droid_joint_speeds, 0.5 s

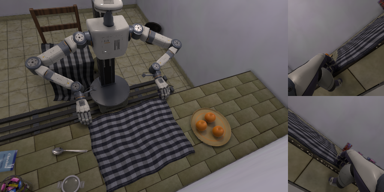R joints 60 71 -71 118 9 -47 78, 618 -315 -5, 57 0 -82, 82 -1 57, 50, tips 15 15 125, 21 80 126, 4 80 125, -12 80 121, -28 82 109. L joints 67 60 -78 122 6 -62 81, 612 221 -1, 57 0 -82, -82 1 -57, 35, tips 15 -22 124, 21 -72 125, 4 -72 125, -13 -72 121, -28 -74 109. Torso joints 537. Camera 1170 -318 1044, -48 33 -82, 40 91 13

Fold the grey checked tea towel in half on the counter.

[-0.01, 0.01, 0.01, 0.02, -0.02, 0.00, 0.01, 0.60, 0.000, 0.013, 0.000, 0.000, -0.011, 0.000, 0.000, -0.010, 0.000, 0.000, -0.013, 0.000, 0.000, -0.014, 0.000, 0.00, 0.01, 0.00, 0.01, 0.00, 0.00, 0.00, 0.74, 0.000, -0.011, 0.000, 0.001, 0.010, 0.001, 0.000, 0.007, 0.000, 0.000, 0.010, 0.000, 0.000, 0.010, 0.000, 0.000]
